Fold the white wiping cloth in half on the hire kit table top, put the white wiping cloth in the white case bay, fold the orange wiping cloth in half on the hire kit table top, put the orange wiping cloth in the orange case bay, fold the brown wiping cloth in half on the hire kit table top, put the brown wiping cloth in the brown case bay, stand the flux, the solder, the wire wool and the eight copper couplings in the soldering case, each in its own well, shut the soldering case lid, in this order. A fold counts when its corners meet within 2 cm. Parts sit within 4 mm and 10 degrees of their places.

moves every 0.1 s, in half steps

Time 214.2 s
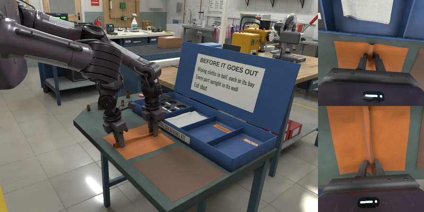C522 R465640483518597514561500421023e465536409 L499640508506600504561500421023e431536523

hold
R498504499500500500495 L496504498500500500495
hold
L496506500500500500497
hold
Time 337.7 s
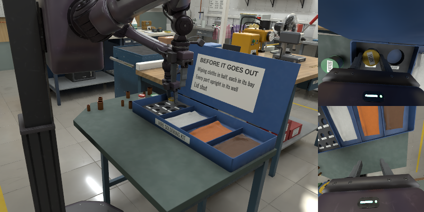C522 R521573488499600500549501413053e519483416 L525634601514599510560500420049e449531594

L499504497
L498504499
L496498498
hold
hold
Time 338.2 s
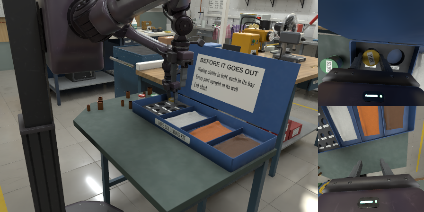C522 R521573488499600500549501413053e519483416 L525635601514599510560500420049e449531594

hold
hold
hold
L498498499500500500507
hold
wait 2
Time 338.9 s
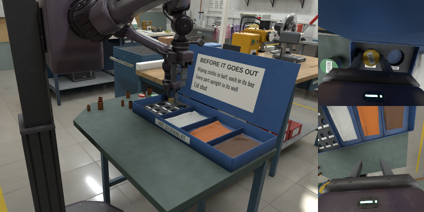C522 R521573488499600500549501413053e519483416 L526635601514599510560500420056e449531594

hold
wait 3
L496492498
L496486498
L496476498
L496468498500498500500
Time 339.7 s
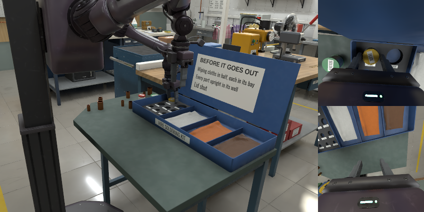C522 R521573488499600500549501413053e519483416 L526632601514599510560500420056e449530595

L497462501
L495458502
L489456504
L479460508500500500514
L459468521
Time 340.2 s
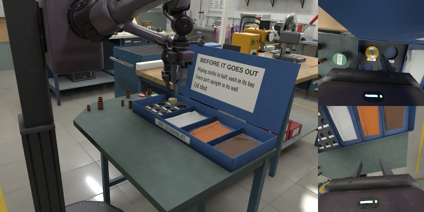C522 R521573487499600500549501413053e519483416 L524621602514598510560500420056e445524599

L436476538
L426484549e435482540
L425494551e440482534
L434508546e444496524
L445518542e459506516
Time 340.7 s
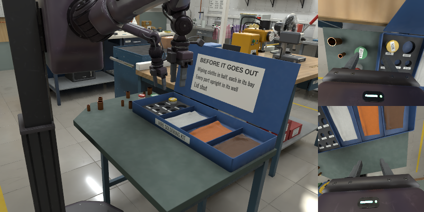C522 R521573488499600500549500413053e519483416 L505619614514598510560500420070e427521610

L458522533
L469520523
L481512511
hold
hold
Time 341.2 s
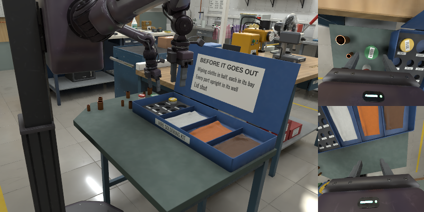C522 R521573488499600500549500413053e519483416 L498623620514599510560500420070e421522612

hold
hold
hold
L501496498
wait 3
L499506497
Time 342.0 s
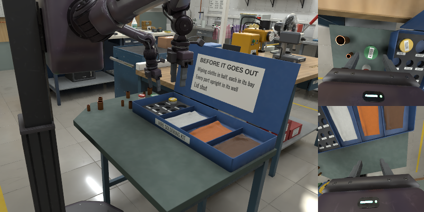C522 R521573488499600500549500413053e519483416 L499623620514599510561500420070e422522611

L499514497
L497522496
L497526496500502500500
L497526496
L499522497
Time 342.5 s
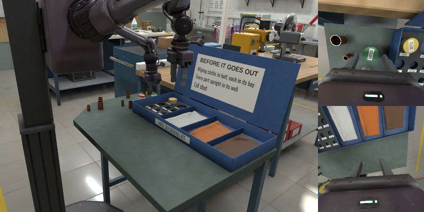C522 R521573488499600500549500413053e519483416 L499629619514599510560500420070e423525611

L498522499
L500522500
L501518498
L498516499
L498512499
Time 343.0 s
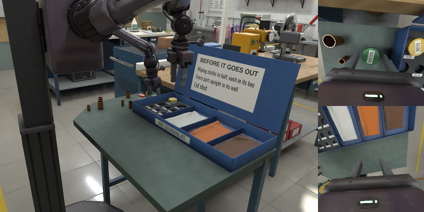C522 R521573488499600500549500413053e519483416 L499635619513599510560500420070e425528609

L498506499
hold
L498500499
hold
L499498497
L499498497500500500497
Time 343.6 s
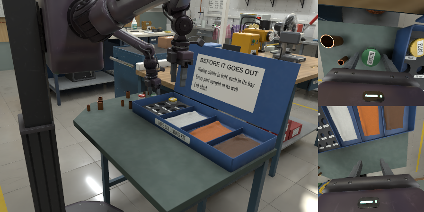C522 R521573488499600500549500413053e519483416 L499636619514599510560500420070e425528609

L499498497501500498508
hold
hold
hold
L498498499502500501497
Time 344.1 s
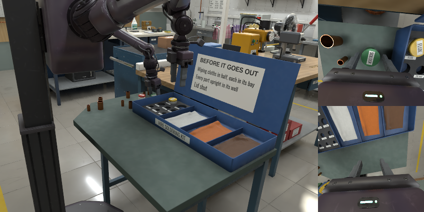C522 R521573488499600500549500413053e519483416 L499636619514598510560500420068e425528609

hold
L498498499500500500500
L498498499500500500508
hold
L498498499500500500497
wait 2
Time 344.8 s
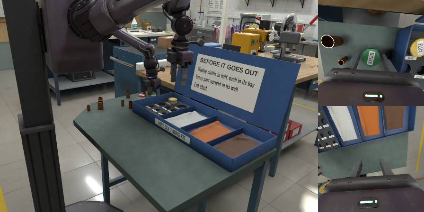C522 R521573488499600500549500413053e519483416 L499636620514598511560500420064e425529609

L499498497500500500496
L499498497500500500508
L499498497500500500497
hold
L498498499
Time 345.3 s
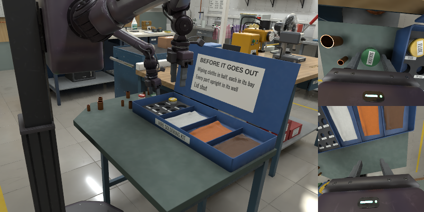C522 R521573488499600500549500413053e519483416 L499636619514598511560500420062e425529609

hold
hold
L498498499500500500497
hold
L499498497500500500497
hold
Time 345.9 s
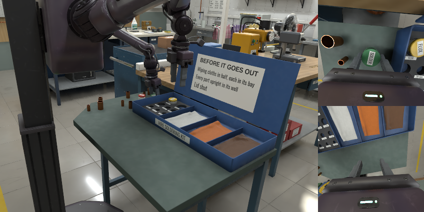C522 R521573488499600500549500413053e519483416 L499636620514599511560500420053e425529609

hold
hold
L497490496
L497482496
L498468499
L498456499e500476504
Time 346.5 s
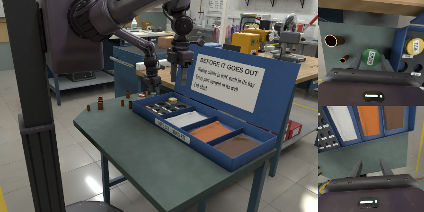C522 R521573488499600500549500413053e519483416 L499632619514599510560500420053e424527610

L501442498500498500500
L503436493
L507448490
L514464484
L528476469
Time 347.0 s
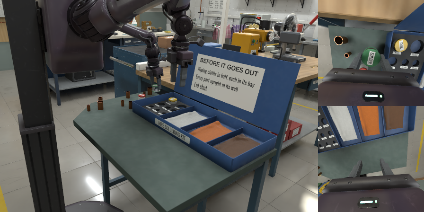C522 R521573488499600500549500413053e519483416 L502619617514599510561500420053e423521611

L544484454
L560492442
L572494432e581504461
L574492427e580504454
L574492429e576506447
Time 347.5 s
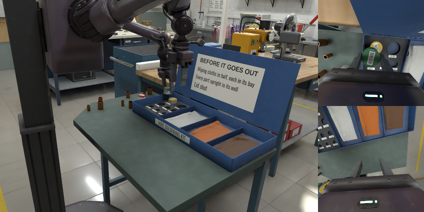C522 R521573488499600500549500413053e519483416 L521617600513599510561500420053e440522603

L570494431e577510441
L567496434e573508435
L553496448
L536500462
L520516476
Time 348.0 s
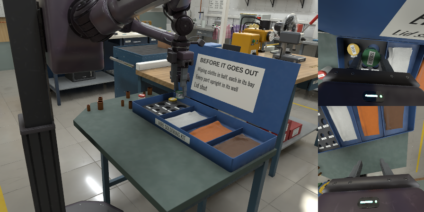C522 R521573487499600500549501413053e519483416 L536618585513599510561500420053e456524589

L513528486
L505532494
L500528496
L496524500
L494520499
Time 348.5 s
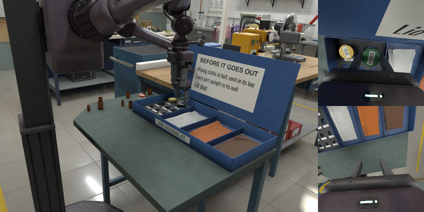C522 R521573487499600500549501413053e519483416 L537627584513599510561500420053e459529584

L496512500
L496508500
hold
hold
L497496501
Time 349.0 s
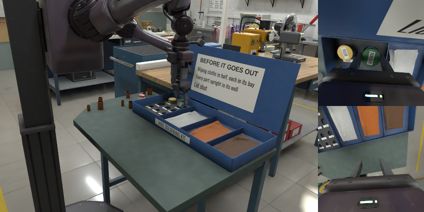C522 R521573487499600500549501413053e519483416 L537629584513599510560500420053e459530583

hold
hold
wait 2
L494496499
L493496501
hold
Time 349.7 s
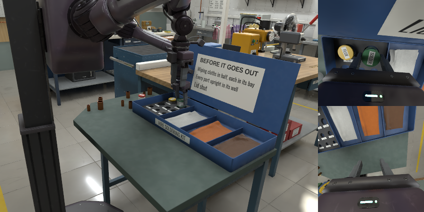C522 R521573487499600500549501413053e519483416 L537629585513599511561500420053e459530583

hold
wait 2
L499498502
L499500502
L497502501
L496504500
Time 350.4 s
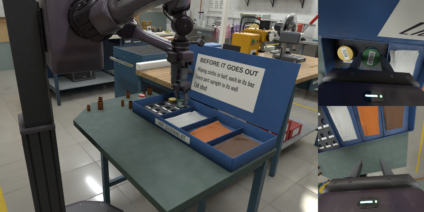C522 R521573487499600500549501413053e519483416 L537630585513599510561500420053e460531582

L496504500
L496502500
L496502498
L496502498
L496504500
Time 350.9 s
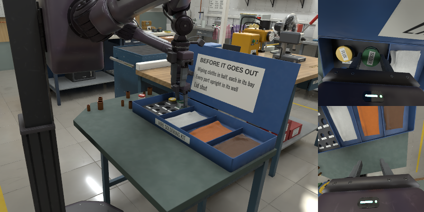C522 R521573487499600500549501413053e519483416 L537632585513599510561500420053e460532582

L496504500
L496504498
L496504498
L496504498
L496502500
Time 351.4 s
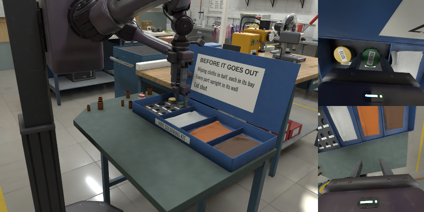C522 R521573487499600500549501413053e519483416 L537634585513599511560500420053e460533581

L496502500
L496502500
L496502500
L496502500
L496496500
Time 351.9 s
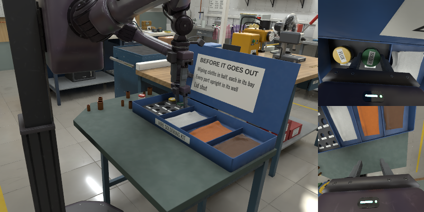C522 R521573487499600500549501413053e519483416 L537635585513599511561500420053e460534580

hold
hold
hold
hold
hold
L496498498500500500507
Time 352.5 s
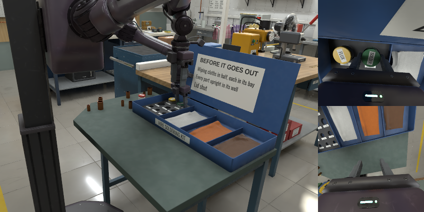C522 R521573487499600500549501413053e519483416 L537635585513599511561500420053e460534580

hold
hold
hold
hold
hold
L496492500
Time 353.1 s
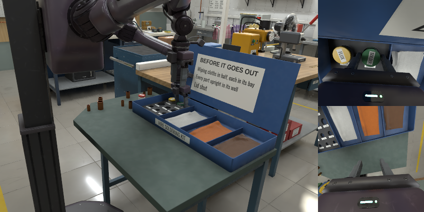C522 R521573487499600500549501413053e519483416 L537635585513599510561500420060e460534580

L496486500
L495476502
L495468502
L496462500
L494460499
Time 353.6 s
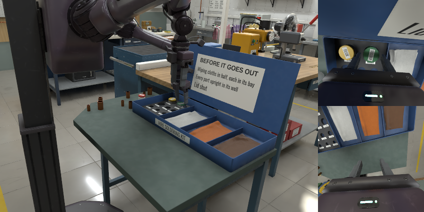C522 R521573487499600500549501413053e519483416 L537627585513599511561500420060e459530583

L489454504
L478454509
L456460519
L434470528
L421482536e433482561
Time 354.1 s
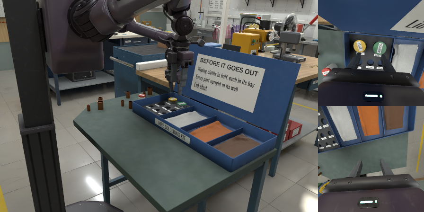C522 R521573487499600500549501413053e519483416 L526617590514598511560500420060e450525595

L416492538
L413498539
L413500539
L413504539
L411504538
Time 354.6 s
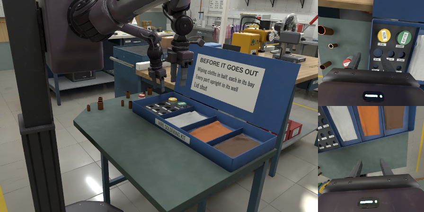C522 R521573488499600500549501413053e519483416 L503617601514599511560500420060e428523609

L414504537e421492527
L420502533e426490520
L432502527500502500500e436492514
L443502522e449492509
L455508516500500500500
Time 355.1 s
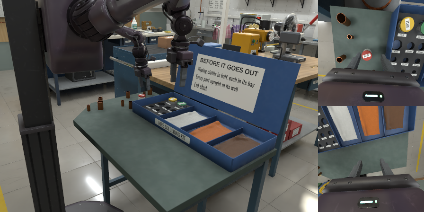C522 R521573488499600500549500413053e519483416 L483618609514598510560500420060e408520614

L467514513
L480518510
L487516505
L493508501
L498502499
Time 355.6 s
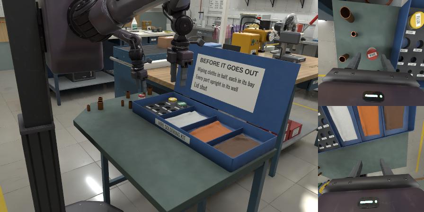C522 R521573488499600500549500413053e519483416 L479622611514598510560500420060e403521615

hold
L499498497
hold
hold
L501498498
hold
hold
L499498497
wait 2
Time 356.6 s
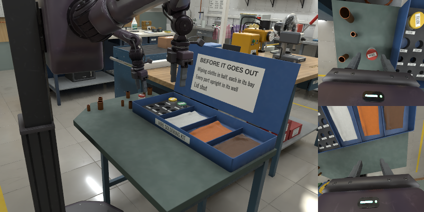C522 R521573488499600500549500413053e519483416 L480622611514598510560500420060e403521615

L500504496
L501512494
L499518493
L498522495500498500500
L498522495
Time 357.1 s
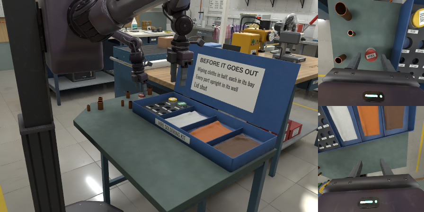C522 R521573488499600500549500413053e519483416 L480627610514599510561500420060e405523614

L500518496
L499516497
L501516498
L499516497
L498514499
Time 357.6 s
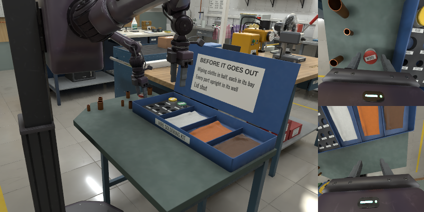C522 R521573488499600500549500413053e519483416 L480632609514599510561500420060e407525614

L498510499
L498504499
hold
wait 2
L499500497500500500497
L501500498500500500496
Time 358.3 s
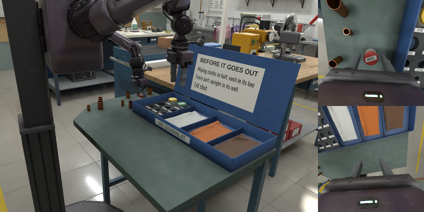C522 R521573488499600500549500413053e519483416 L480633609514599510561500420060e407526614

L501498498500500500508
L499498497500500500508
L498498499500500500497
L498498499
hold
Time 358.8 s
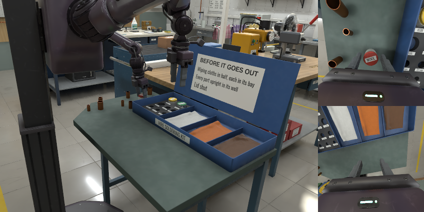C522 R521573488499600500549500413053e519483416 L480633609514599510561500420056e407526614

hold
L499498497500500500497
hold
L498498499500500500497
L498498499
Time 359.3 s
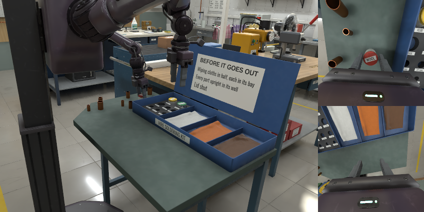C522 R521573488499600500549500413053e519483416 L480633609513599510561500420047e407526614

L498498499500500500497
hold
L499498497501500498497
hold
L498498499500500500497
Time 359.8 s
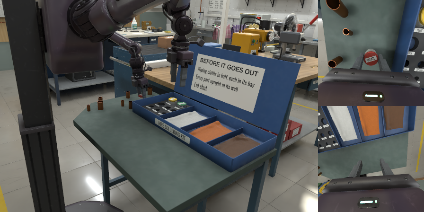C522 R521573488499600500549500413053e519483416 L480633609514598510561500420042e407526614

hold
hold
hold
L499492497
L497482496
L498470499502502501500
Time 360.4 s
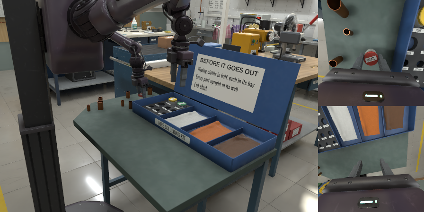C522 R521573488499600500549500413053e519483416 L480632609514599510561500420041e406526614

L499458502
L501446498e498474504
L504440495e501476503
L511450490e506488501
L520466485e521494499
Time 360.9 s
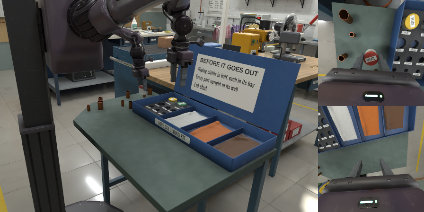C522 R521573488499600500549500413053e519483416 L482618609514598511560500420041e405521615

L542480471e551494495
L564486457e574504489
L578490446e589510480
L581492445e592506475
L571494454
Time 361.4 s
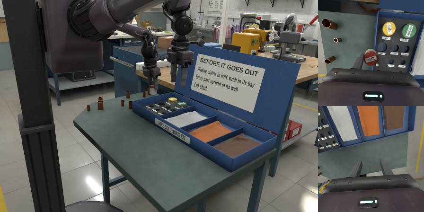C522 R521573488499600500549500413053e519483417 L500615598513599510560500420041e423521611

L553498463
L533514473
L518530484
L510534494
L502532496
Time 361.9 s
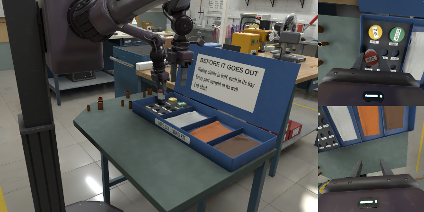C522 R521573488499600500549500413053e519483416 L509620591513599511560501420041e434525606

L498528499
L496522498
L496514498
L498508499
L498504499
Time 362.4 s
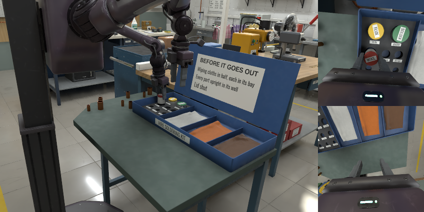C522 R521573488499600500549500413053e519483416 L509626591513599511560500420041e434527605

hold
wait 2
L498500499
L498502499
L498504499
L497504501
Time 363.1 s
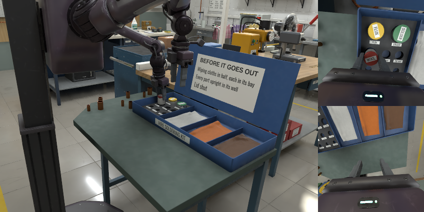C522 R521573488499600500549500413053e519483416 L509627591513599511560500420041e435528605

L497504501
L498504499
L498504499
L498504499
L498506499
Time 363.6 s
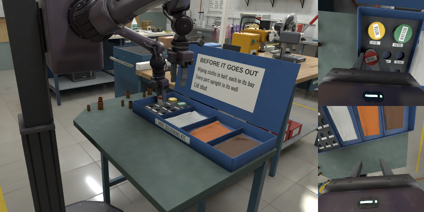C522 R521573488499600500549500413053e519483416 L509629592514599511560500420041e435529605

L496506498
L496506498
L498506499
L498506499
L498506499
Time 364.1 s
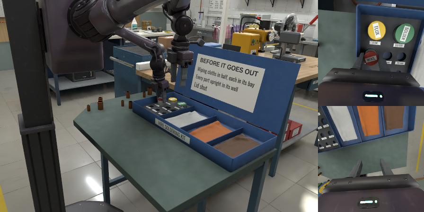C522 R521573488499600500549500413053e519483416 L509631591513599511560500420041e435530604

L498506499
L498504499e506498496
L498504499e509496495
L498504499
L498498499
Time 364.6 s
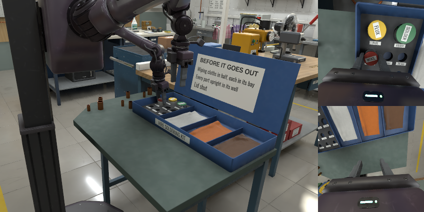C522 R521573487499600500549500413053e519483416 L509632592514598511560500420041e436529604

hold
hold
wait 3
L496498498500500500506
hold
hold
